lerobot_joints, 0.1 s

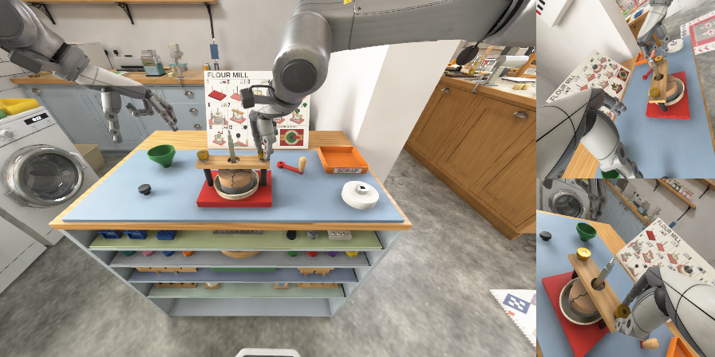R joints 120 52 -89 105 -87 60 -124, 535 21 148, 0 -1 -100, 89 45 -1, 12, tips 15 31 134, 16 71 135, 7 48 68, -11 46 60. L joints 113 95 -87 118 122 -60 -5, 550 308 192, 1 0 -100, -64 76 -1, 104, tips 9 10 133, 25 -112 135, 7 -113 135, -11 -43 71. Torso joints 553. Camera 141 3 383, 77 1 -63, 2 -100 0
{"right_j1.pos": 119.6, "right_j2.pos": 51.7, "right_j3.pos": -89.1, "right_j4.pos": 105.3, "right_j5.pos": -87.0, "right_j6.pos": 60.5, "right_j7.pos": -123.6, "right_grip.pos": 12, "right_thumb_x.pos": 15.4, "right_thumb_y.pos": 31.5, "right_thumb_z.pos": 133.9, "right_index_x.pos": 16.2, "right_index_y.pos": 71.0, "right_index_z.pos": 135.3, "right_middle_x.pos": 7.2, "right_middle_y.pos": 48.5, "right_middle_z.pos": 67.7, "right_ring_x.pos": -10.6, "right_ring_y.pos": 46.5, "right_ring_z.pos": 60.2, "left_j1.pos": 113.0, "left_j2.pos": 95.1, "left_j3.pos": -87.5, "left_j4.pos": 117.5, "left_j5.pos": 121.8, "left_j6.pos": -60.2, "left_j7.pos": -4.9, "left_grip.pos": 100, "left_thumb_x.pos": 8.8, "left_thumb_y.pos": 9.7, "left_thumb_z.pos": 132.8, "left_index_x.pos": 25.3, "left_index_y.pos": -112.5, "left_index_z.pos": 134.7, "left_middle_x.pos": 7.1, "left_middle_y.pos": -112.9, "left_middle_z.pos": 135.0, "left_ring_x.pos": -10.8, "left_ring_y.pos": -43.3, "left_ring_z.pos": 71.0, "t1.pos": 553.4}

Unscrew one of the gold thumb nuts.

{"right_j1.pos": 113.7, "right_j2.pos": 54.3, "right_j3.pos": -85.0, "right_j4.pos": 103.4, "right_j5.pos": -80.0, "right_j6.pos": 55.2, "right_j7.pos": -147.0, "right_grip.pos": 0, "right_thumb_x.pos": 15.4, "right_thumb_y.pos": 41.3, "right_thumb_z.pos": 130.8, "right_index_x.pos": 18.1, "right_index_y.pos": 59.5, "right_index_z.pos": 132.3, "right_middle_x.pos": 7.2, "right_middle_y.pos": 48.3, "right_middle_z.pos": 68.1, "right_ring_x.pos": -10.6, "right_ring_y.pos": 46.0, "right_ring_z.pos": 60.2, "left_j1.pos": 113.1, "left_j2.pos": 95.2, "left_j3.pos": -87.4, "left_j4.pos": 117.4, "left_j5.pos": 122.0, "left_j6.pos": -60.4, "left_j7.pos": -5.0, "left_grip.pos": 100, "left_thumb_x.pos": 9.0, "left_thumb_y.pos": 9.9, "left_thumb_z.pos": 132.8, "left_index_x.pos": 25.3, "left_index_y.pos": -112.5, "left_index_z.pos": 134.7, "left_middle_x.pos": 7.1, "left_middle_y.pos": -113.1, "left_middle_z.pos": 135.0, "left_ring_x.pos": -11.3, "left_ring_y.pos": -43.7, "left_ring_z.pos": 70.5, "t1.pos": 551.9}
